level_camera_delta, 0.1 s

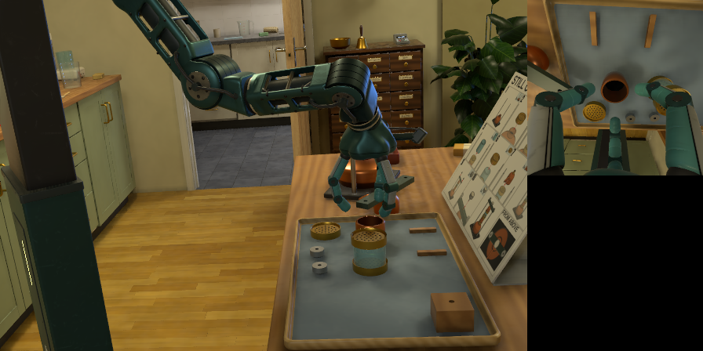R 160 397 1036, 0 100 0, -55 0 -84, 68, tips 0 -43 153, 36 21 152, -37 21 152. Base. Camera 484, -3 30 95, 100 9 0

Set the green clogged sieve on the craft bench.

R500489504500502500507t500496500i504502500m497502500 B500500500
